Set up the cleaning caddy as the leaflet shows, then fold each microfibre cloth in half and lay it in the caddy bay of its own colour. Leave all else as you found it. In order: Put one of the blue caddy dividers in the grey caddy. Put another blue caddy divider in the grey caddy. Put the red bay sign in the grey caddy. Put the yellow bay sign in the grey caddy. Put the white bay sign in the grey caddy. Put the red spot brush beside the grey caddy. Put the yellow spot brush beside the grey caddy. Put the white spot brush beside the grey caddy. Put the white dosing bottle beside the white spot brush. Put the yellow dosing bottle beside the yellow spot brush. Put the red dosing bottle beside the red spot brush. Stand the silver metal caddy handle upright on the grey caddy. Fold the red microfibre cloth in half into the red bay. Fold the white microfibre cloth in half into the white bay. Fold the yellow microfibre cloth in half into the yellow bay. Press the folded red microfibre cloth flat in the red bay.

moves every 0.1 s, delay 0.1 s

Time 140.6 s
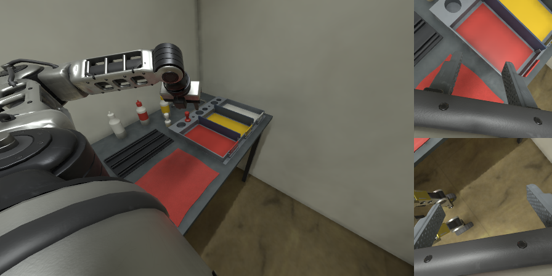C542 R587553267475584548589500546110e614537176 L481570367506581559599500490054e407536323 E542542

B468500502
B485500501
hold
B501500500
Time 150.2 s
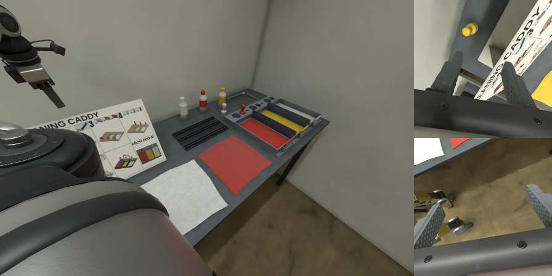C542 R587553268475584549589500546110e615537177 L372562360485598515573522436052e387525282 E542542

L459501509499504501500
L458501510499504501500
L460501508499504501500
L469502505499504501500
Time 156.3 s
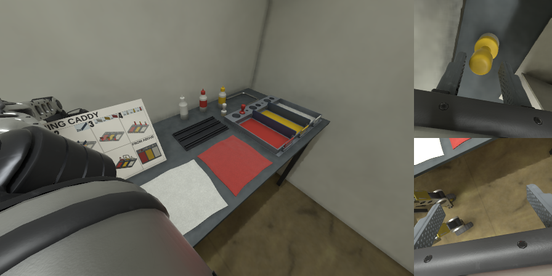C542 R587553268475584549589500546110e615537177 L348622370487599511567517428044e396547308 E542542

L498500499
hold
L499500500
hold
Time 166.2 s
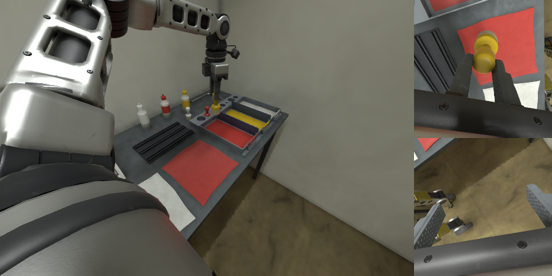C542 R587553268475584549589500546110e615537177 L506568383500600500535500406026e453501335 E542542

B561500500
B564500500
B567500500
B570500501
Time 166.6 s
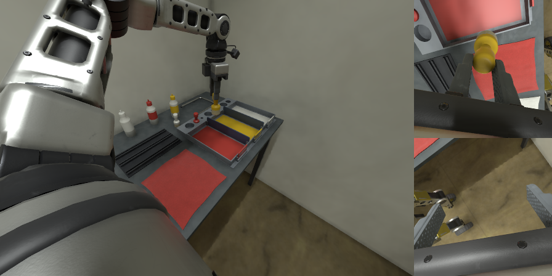C542 R587553268475584549589500546110e615537177 L505568383500600500535500406026e453501335 E542542

B572500501
B573500500
B573500500
B573500500
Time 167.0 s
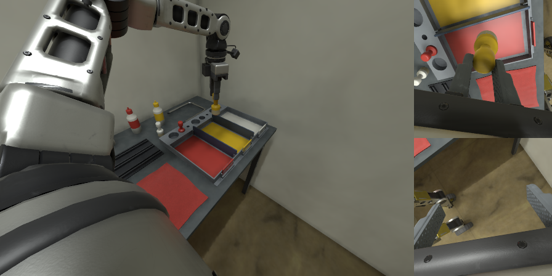C542 R587553267475584549589500546110e615537177 L505568383500600500535500406026e453501335 E542542

B572500500
B570500500
B567500501
B564500501
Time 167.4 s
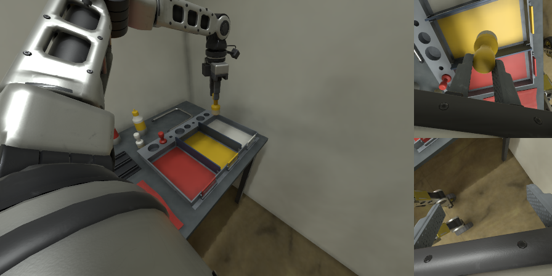C542 R587553267475584549589500546110e617537179 L505568383500600500535500406026e455501338 E542542

B561500500
B557500500
B552500500
B546500500
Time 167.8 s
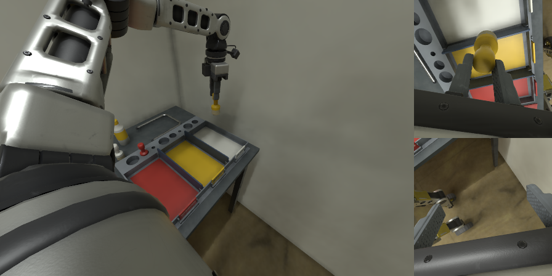C542 R587553267475584549589500546110e617537179 L505568383500600500535500406026e455501337 E542542

B541500500
B535500500
B528500500
B521500500
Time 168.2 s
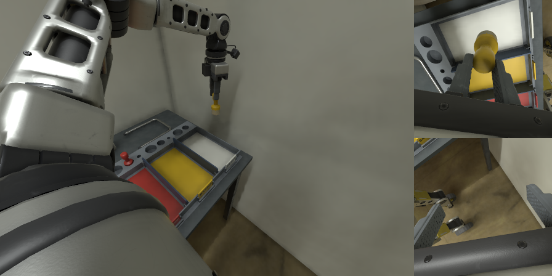C542 R587553267475584549589500546110e615537177 L505568383500600500535500406026e453501335 E542542

B514500500
B507500500
B502500506
B502500520
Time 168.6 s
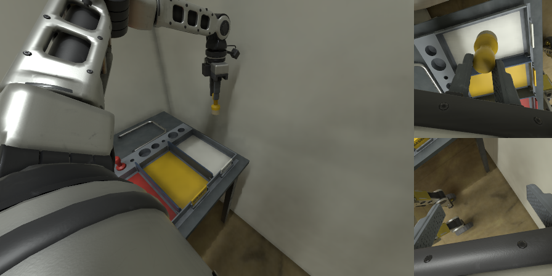C542 R587553267475584549589500546110e614537177 L505568383500600500535500406026e453501335 E542542

L498500500 B503500534
B504500538
B503500528
R500500500 B502500512
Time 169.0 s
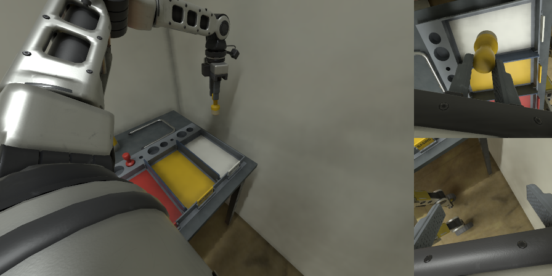C542 R587553268475584549589500546110e615537179 L505568383500600500535500406026e451501335 E542542

R501500499 L502499499 B501500502
L502499499 B500500501
B500500504
B501500506
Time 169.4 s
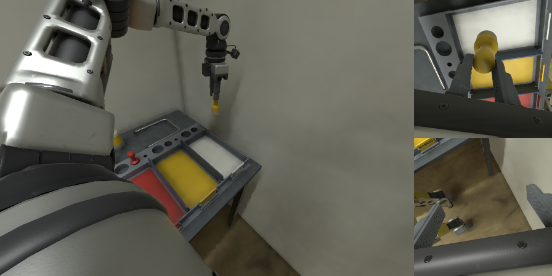C542 R587553268475584549589500546110e615537177 L505568383500600500535500406026e453501335 E542542

B501500507
B501500508
B501500510
B501500512
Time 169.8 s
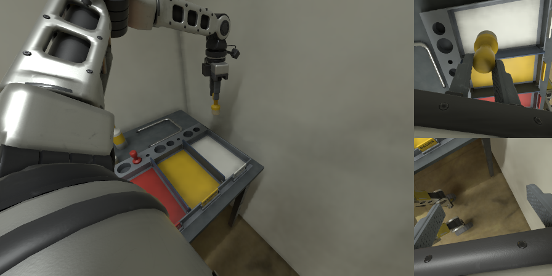C542 R587553268475584549589500546110e615537177 L505568383500600500535500406026e453501335 E542542

B501500513
B501500513
B501500514
B502500515
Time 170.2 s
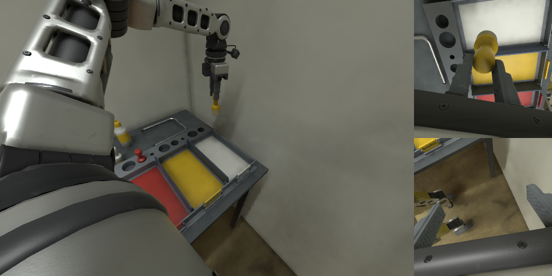C542 R587553268475584549589500546110e615537177 L505568383500600500535500406026e453501335 E542542

B502500516
B502500517
B501500518
B501500518
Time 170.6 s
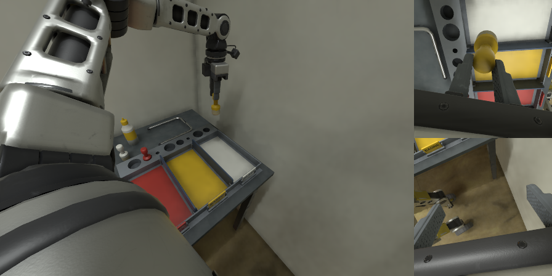C542 R587553268475584549589500546110e615537177 L505568383500600500535500406026e453501335 E542542

B502500517
B502500517
B502500518
B502500518
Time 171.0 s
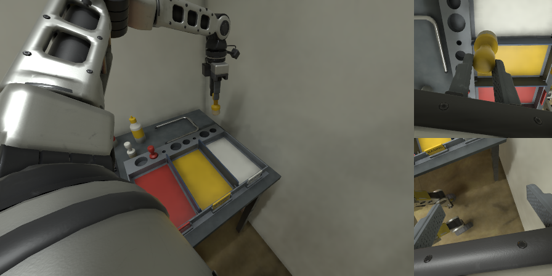C542 R587553268475584549589500546110e615537178 L506568383500600500535500406026e452501335 E542542

B502500517
R500500500 B501500517
B501500517
B502500516
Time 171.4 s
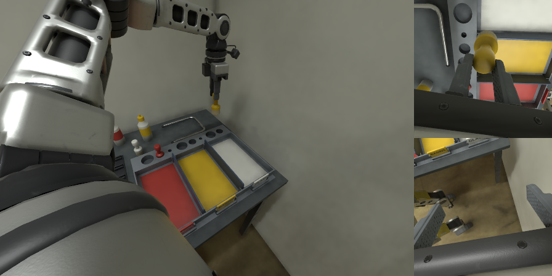C542 R587553268475584549589500546110e615537178 L505568383500600500535500406026e452501335 E542542

B502500514
B501500513
B501500513
B501500512
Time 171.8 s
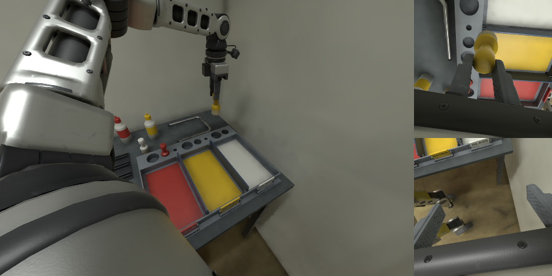C542 R587553268475584549589500546110e615537177 L505568383500600500535500406026e453501335 E542542

B501500510
B501500509
B501500508
B501500506
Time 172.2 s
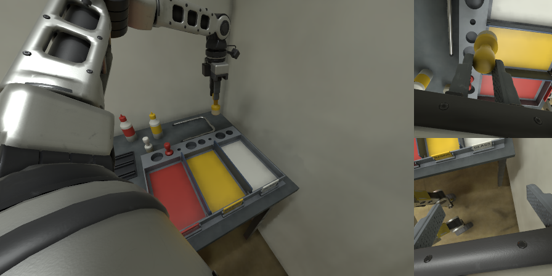C542 R587553268475584549589500546110e615537177 L505568383500600500535500406026e452501335 E542542

B500500504
B500500503
hold
hold
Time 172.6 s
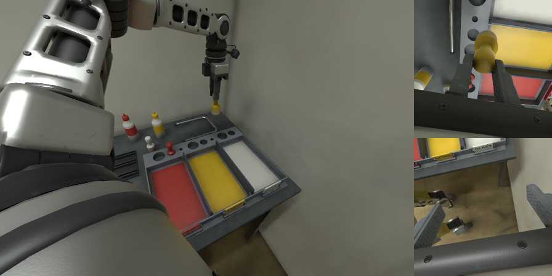C542 R587553268475584549589500546110e615537177 L505568383500600500535500406026e453501335 E542542

hold
hold
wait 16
R500502500 L500502500
R500508500e500508500 L500508500e500508500
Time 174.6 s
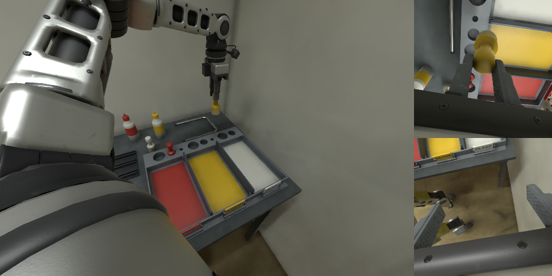C542 R587553268475584549589500546110e615537177 L505568383500600500535500406026e453501335 E542542

R500516500e500516500 L500516500e500516500
R500522500e500521500 L500522500e500521500
R500526500e499523498 L500526500e500523501
R500525500e500523499 L500524500e500523501
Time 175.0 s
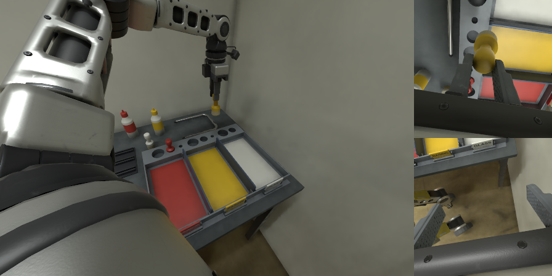C542 R587554268475584549589500546110e615536177 L505569383500600500535500406026e453500335 E542542

R500523500e500522499 L500522500e500522500
R500520500e500521500 L500521500e500521500
R500520500e500521500 L500520500e500520500
R500519500e500520500 L500519500e500519500
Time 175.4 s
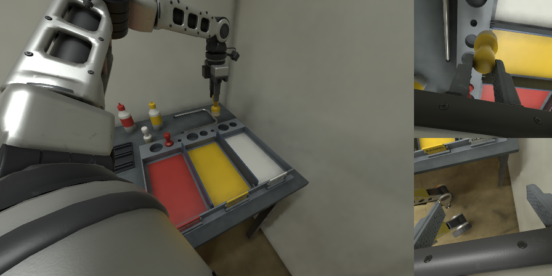C542 R587554268475584549589500546110e615537176 L506570383500600500535500406026e453500335 E542542

R500519500e500519500 L500519500e500519500
R500519500e500519500 L500519500e500519500
R500519500e500519500 L500519500e500519500
R500519500e500519500 L500519500e500519500
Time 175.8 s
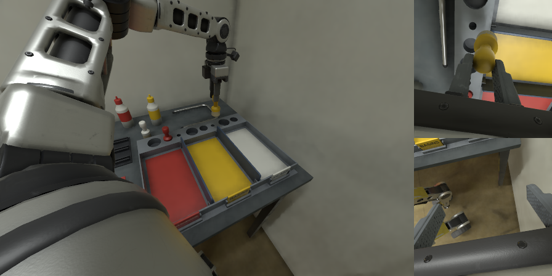C542 R587555268475584549589500546110e615538176 L506570383500600500535500406026e453502335 E542542

R500515500e500518501 L500515500e500518499
R500509500e501514502 L500509500e500514498
hold
R500500500
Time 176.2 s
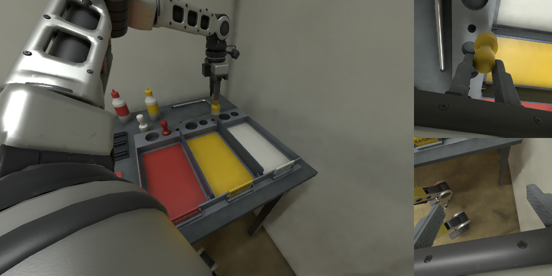C542 R587553268475584549589500546110e615537177 L505568383500600500535500406026e453500335 E542542

hold
hold
hold
L496503500
L491505500501500501500
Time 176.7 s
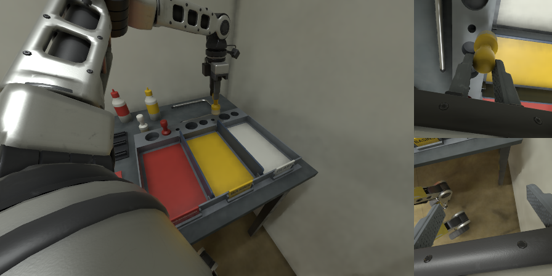C542 R587553268475584549589500546110e615537177 L506568383500600500535500406026e453501335 E542542

L484508502502500501500
L480509503503500501500
L478510502503500502500
L479511502503500502500
